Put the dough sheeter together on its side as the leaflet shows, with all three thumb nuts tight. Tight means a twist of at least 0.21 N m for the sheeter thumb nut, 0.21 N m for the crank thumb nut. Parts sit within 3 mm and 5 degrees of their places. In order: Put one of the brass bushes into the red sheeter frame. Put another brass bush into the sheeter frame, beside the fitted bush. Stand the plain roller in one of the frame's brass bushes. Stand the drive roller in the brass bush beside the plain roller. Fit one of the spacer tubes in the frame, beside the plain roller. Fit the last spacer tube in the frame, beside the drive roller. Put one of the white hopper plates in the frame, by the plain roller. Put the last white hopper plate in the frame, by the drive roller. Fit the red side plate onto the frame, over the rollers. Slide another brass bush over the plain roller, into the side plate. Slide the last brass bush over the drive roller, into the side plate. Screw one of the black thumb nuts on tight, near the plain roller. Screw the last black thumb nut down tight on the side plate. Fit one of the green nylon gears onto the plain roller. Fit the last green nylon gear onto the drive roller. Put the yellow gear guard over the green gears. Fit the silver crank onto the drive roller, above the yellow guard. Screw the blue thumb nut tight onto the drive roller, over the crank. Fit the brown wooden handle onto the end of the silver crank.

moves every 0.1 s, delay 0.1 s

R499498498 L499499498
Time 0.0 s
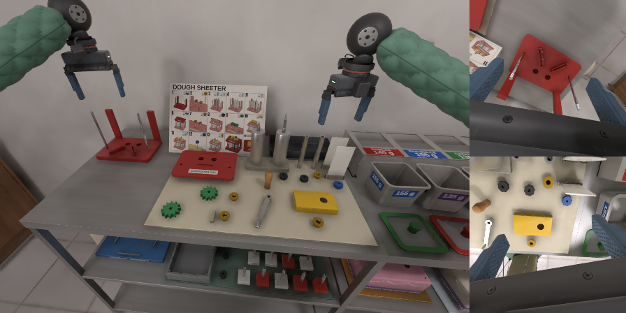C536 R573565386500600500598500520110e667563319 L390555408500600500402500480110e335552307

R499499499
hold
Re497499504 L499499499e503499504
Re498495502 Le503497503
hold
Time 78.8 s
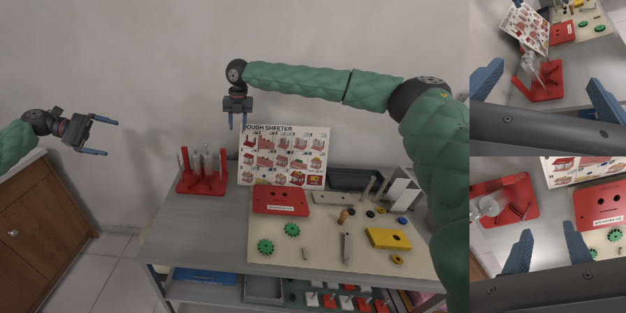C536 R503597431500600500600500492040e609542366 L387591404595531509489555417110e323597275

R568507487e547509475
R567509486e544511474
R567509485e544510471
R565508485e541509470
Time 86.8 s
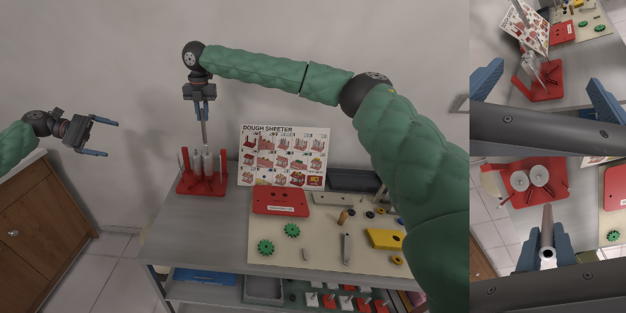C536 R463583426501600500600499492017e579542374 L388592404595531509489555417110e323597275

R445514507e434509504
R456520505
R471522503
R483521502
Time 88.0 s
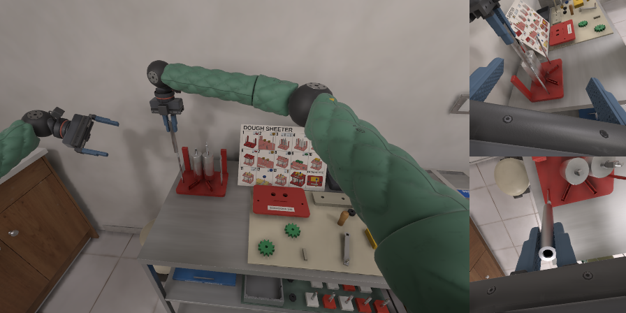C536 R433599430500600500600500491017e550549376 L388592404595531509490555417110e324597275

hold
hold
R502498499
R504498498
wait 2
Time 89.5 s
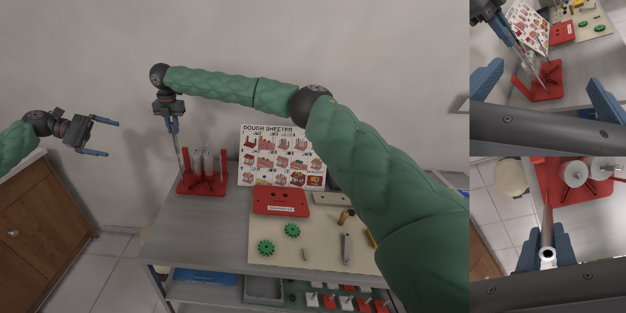C536 R434601431500600500600500491017e550550376 L388592404595531509490555417110e324597275

R502504499
R502501499
hold
R501498499
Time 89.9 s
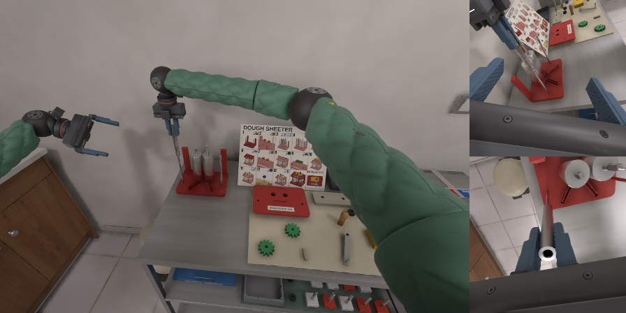C536 R434603431500600500600500491017e551552376 L388592404595531509490555417110e324597275

hold
R501499499
R502508499
R502519499
R502532499
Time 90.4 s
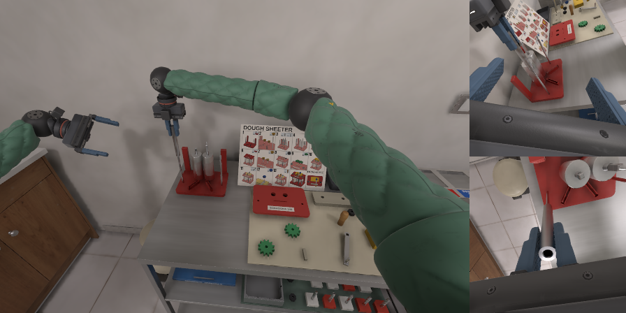C536 R434605431500600500600500491017e550552377 L388592404595531509490555417110e324597275

R502540499
R502544499
R502545499
R502543499
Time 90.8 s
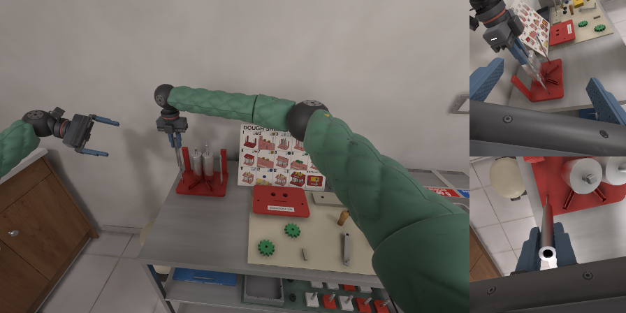C536 R434621431500600500600500491017e550562376 L388592404595531509489555417110e324597275

R502544500
R502536500
R502528500
R502517500
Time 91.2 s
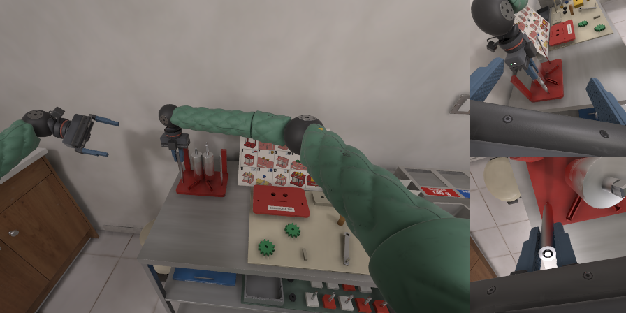C536 R434638431500600500600500491017e549572376 L388592404595531509490555417110e324597275

R502511500
R502505500
hold
hold
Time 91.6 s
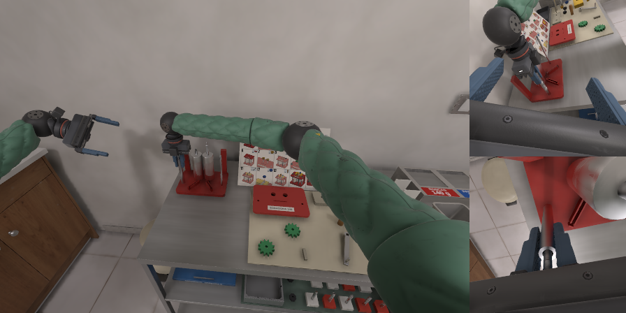C536 R434645431500600500600500491017e549576375 L388592404595531509489555417110e324597275

R502499500500500500515
R502499500500500500513
hold
R501497499
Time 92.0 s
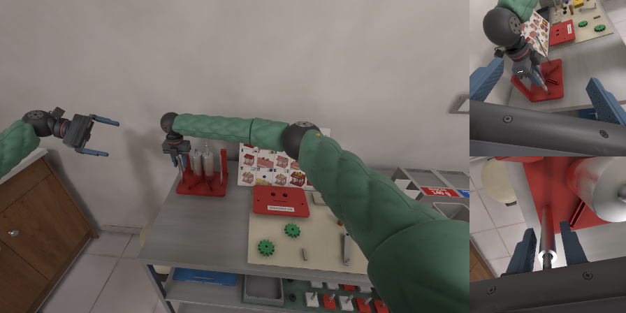C536 R434645431500600500600500491030e549576375 L388592404595531509490555417110e324597275

hold
hold
hold
hold
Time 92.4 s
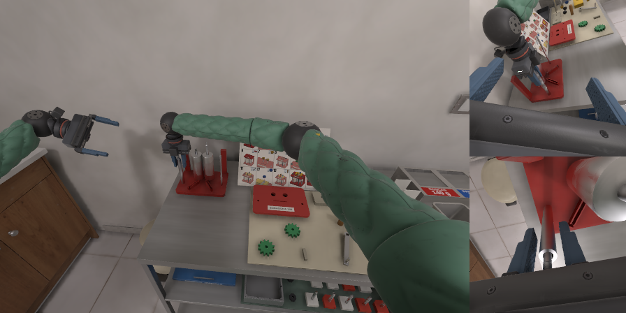C536 R434645431500600500600500491030e549575375 L388592404595531509490555417110e324597275

hold
R502487499
R502472499
R502452498
R504441497e496475502
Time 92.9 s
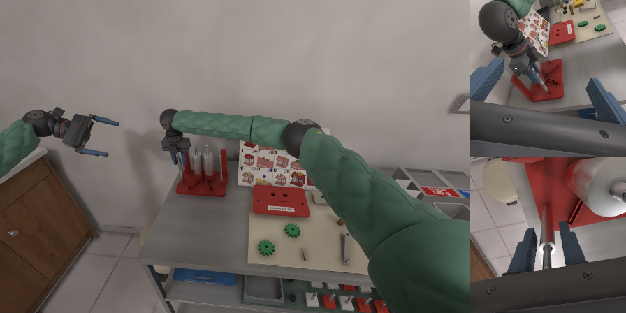C536 R434640431500600500600500491030e550573375 L388592404595531509490555417110e324597275

R513437497500498501500e505470503
R525443497500497500510
R542454495499496500500
R554465492499494500500
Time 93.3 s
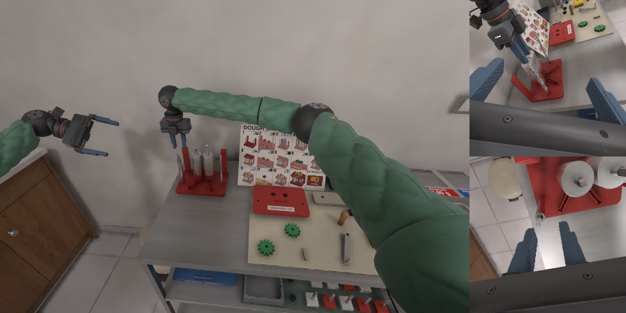C536 R439616430500600501600500493038e557561377 L388592404595531509490555417110e324597275

R565478490500493500500e553495496
R569488488500492500500e556497493
R572495488499492500500e557501490
R571499490499492500500
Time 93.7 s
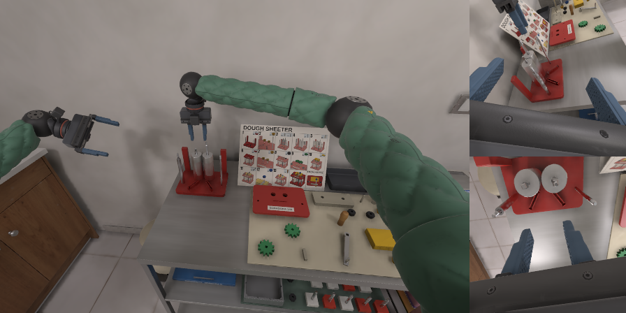C536 R463606427500600501600500503040e581557375 L388592404595531509489555417110e323597275

R571502491499492500500
R571505492499492499500e553508481
R573505492499492499500e554504478
R572503491500492500500e553503475
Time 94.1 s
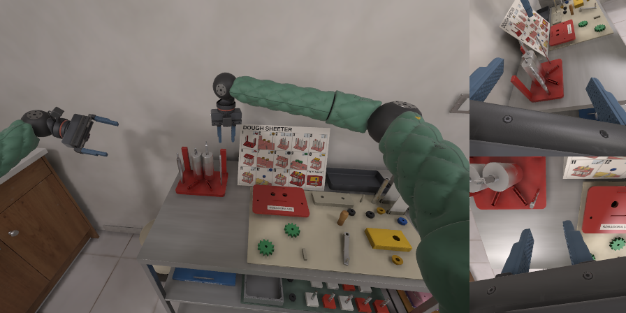C536 R492607423499600500599500514040e607559367 L387592404595531509490555417110e323597275

R571504491500492500500e549505474
R571503492500492500500e545503473
R571506491499493499500e545506470
R568503491499493500500e542503469
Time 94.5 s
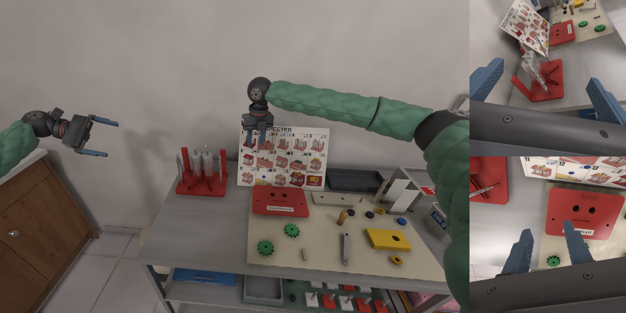C536 R521609420499600501597500526040e631559354 L387592404595531509489555417110e323598275

R567503491499492500500e538503469
R569502492500492500500e537503467
R567503491500492500500e535501466
R568504491500493500500e532501466
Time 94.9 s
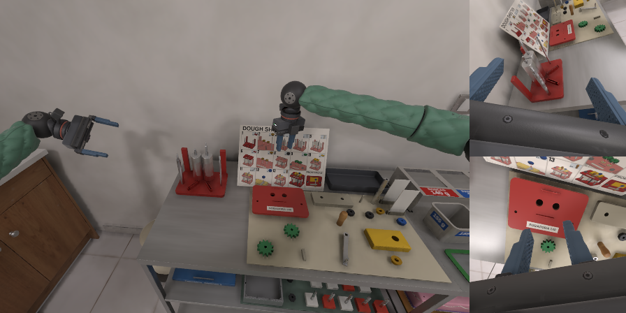C536 R549611417499600500593501537040e650560339 L387593404595531509490555417110e322598275

R567503491500493499500e529501466
R567504491500492499500e527500466
R567503492500492500500
R568502493500492500500
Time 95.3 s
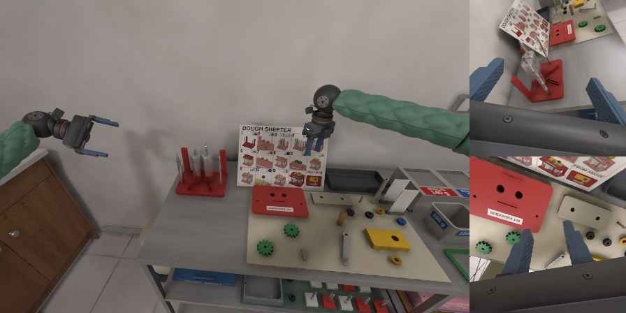C536 R577613414500600500588500547040e665559322 L387593405595531509489555417110e322598275

R567501492500492500500
R566503489500492499500
R569505488500493499500
R569507488500492500500
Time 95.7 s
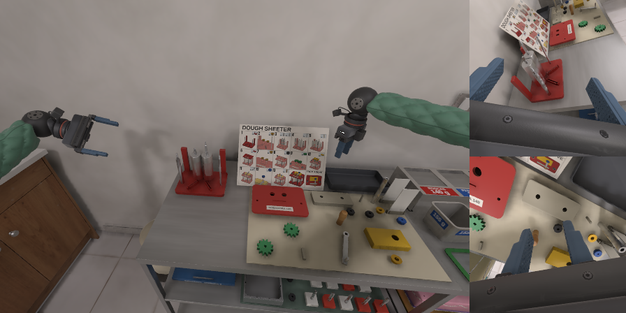C536 R605614411499600500582501557040e675558305 L387592405595531509489555417110e322598276

R568511489500492500500
R565515490500493499500
R561524491500494499500
R556532491500494499500
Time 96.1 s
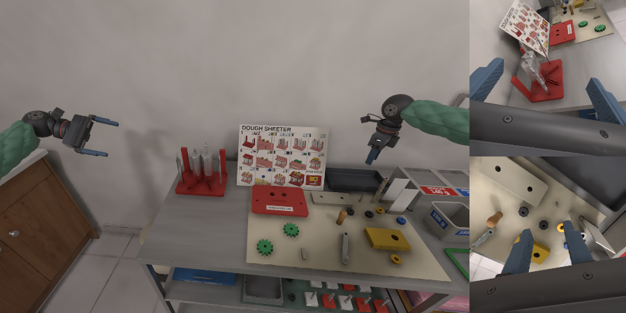C536 R633620408499600500576501565040e682557290 L386592405595531509489555417110e322598276

R541540493500495500500
R526544495501497500500
R511537497
R502526498
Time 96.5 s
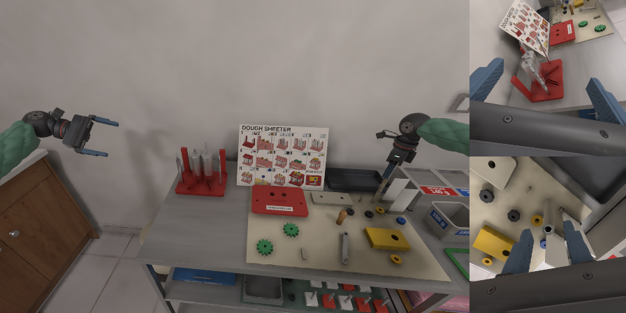C536 R651636405499600499571501571040e684558284 L386592405595531509489555417110e322598276

R498515499500500499500
R499508499
R499503498
R500502498
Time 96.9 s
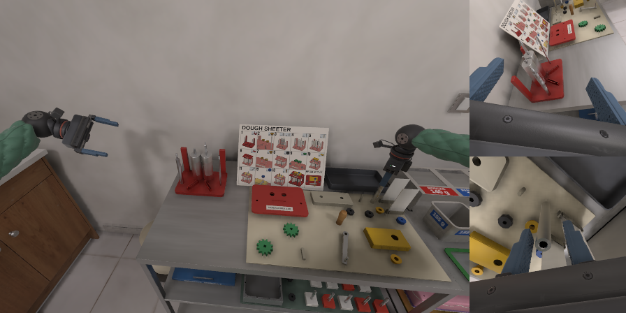C536 R652645405500600500571500571040e683559285 L386592405595531509489555417110e322598276

hold
hold
hold
hold
hold
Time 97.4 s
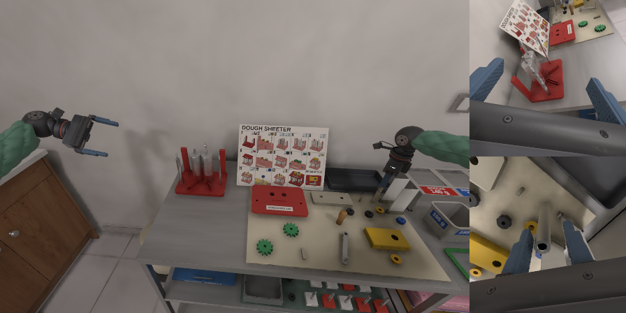C536 R652646405500600500571500571040e683559285 L386592405595531509489555417110e322598276

R497497498
R496497499
hold
hold
hold
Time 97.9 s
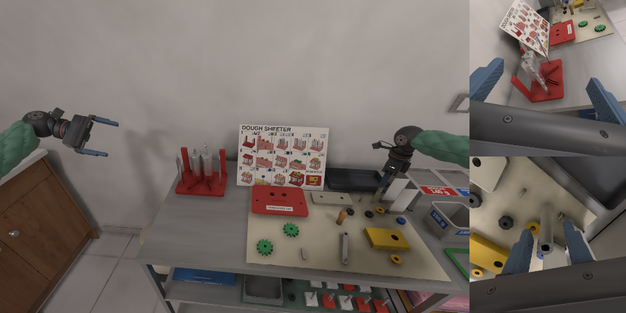C536 R652645405500600500571500571040e683559285 L386592405595531509489555417110e322598276

R499501497
R499506496501500500500
R499508496
R499504497
R499500498500500500460
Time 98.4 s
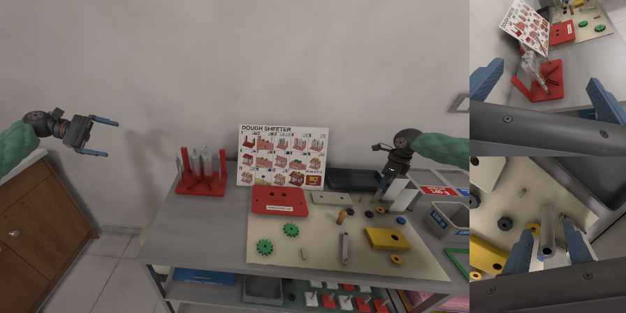C536 R651648404500600500571500571040e683559285 L386592405595531509489555417110e322598276

hold
hold
hold
hold
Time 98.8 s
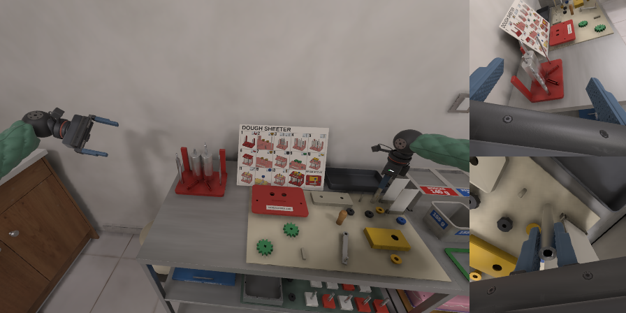C536 R651649404500600500571500571018e683560285 L386592405595531509489555417110e322598276

hold
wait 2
R500486499
R500472499
R497456499
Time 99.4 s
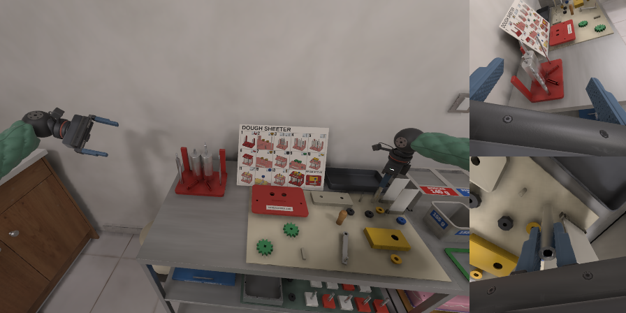C536 R651646404499600500571500571017e683559284 L386592405595531509489555417110e322598276

R492446500
R477443502
R462445505
R449455507
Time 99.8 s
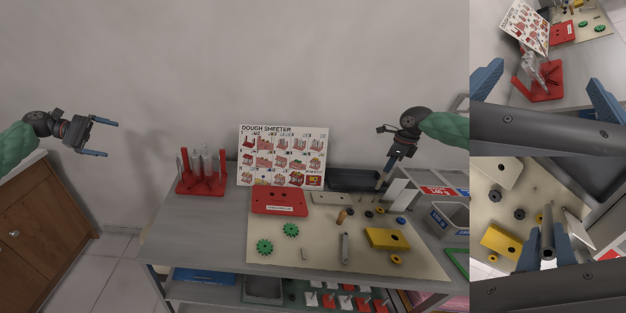C536 R646625405500600501571500571017e684557283 L386592405595531509489555417110e322598277

R441463507
R437472505e487502536
R433474504
R431475505
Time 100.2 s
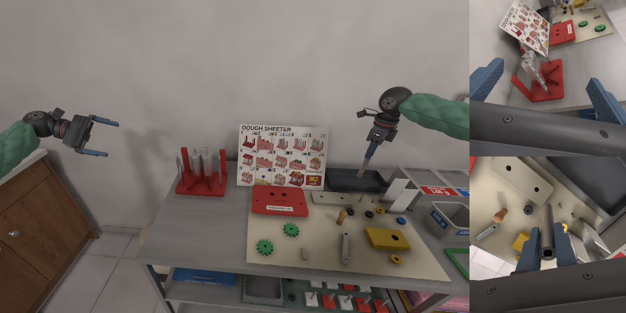C536 R621611408500600500571500571017e681558292 L386592405595531509489555417110e322598276

R432478506
R430479507
R432480509
R431480510e467501552
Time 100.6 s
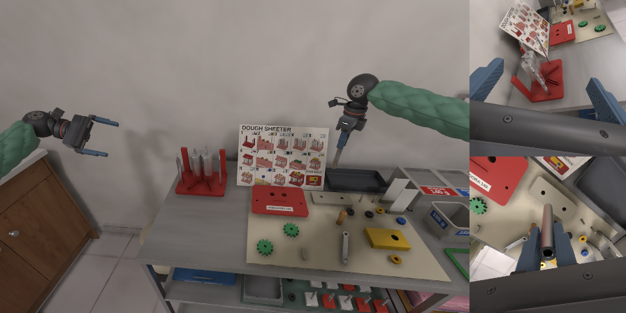C536 R593602411500600500571500571017e673559309 L387592405595531509489555417110e322598276

R432480510e463498553
R433479509
R434480507
R434479506
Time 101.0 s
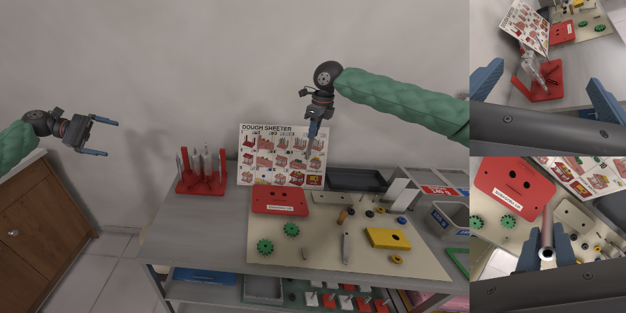C536 R566594415500600500571500571017e661558327 L387592405595531509489555417110e322597276

R433480506
R433482506e448495547
R432485507e447493544
R432486506501499500500
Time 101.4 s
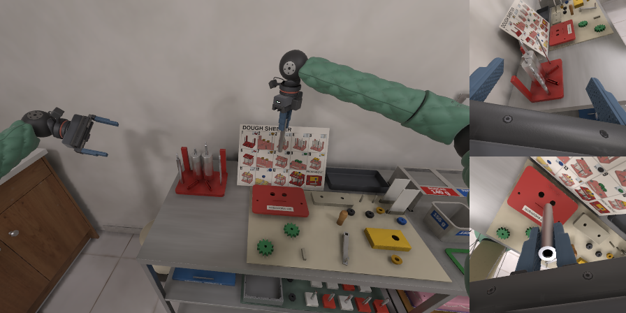C536 R538588418500600500571500571017e643558345 L387593404595531509489555417110e323598275

R431487506
R430487507
R432493508e437497534
R434502508e437500531
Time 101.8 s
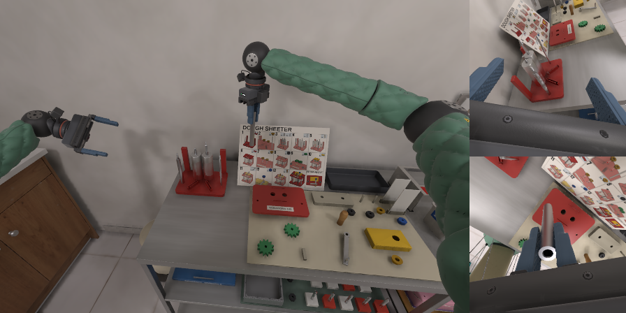C536 R510583421500600500570499571017e622555360 L387592404595531509489555417110e323597275

R438509507e441503525
R451517505
R465520504
R479522502
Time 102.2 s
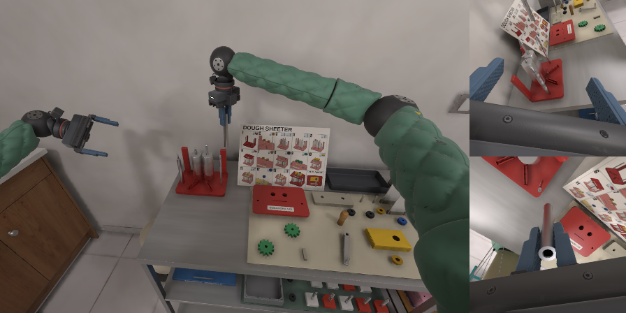C536 R486588424501600500570499571017e601554369 L387592404595531509490555417110e324597275

R488520501
R495514501
R498509500
R500505499
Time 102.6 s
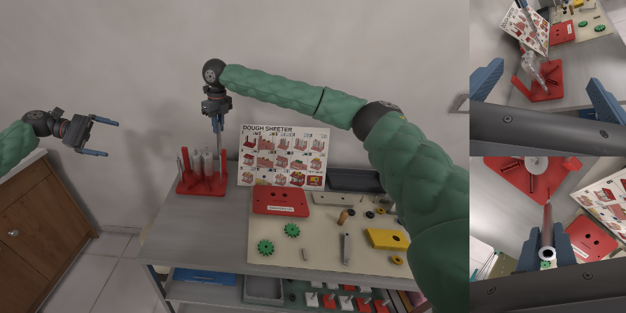C536 R480596425500600501570499571017e595559371 L388592404595531509489555417110e323597275

R500503499
hold
hold
hold
hold
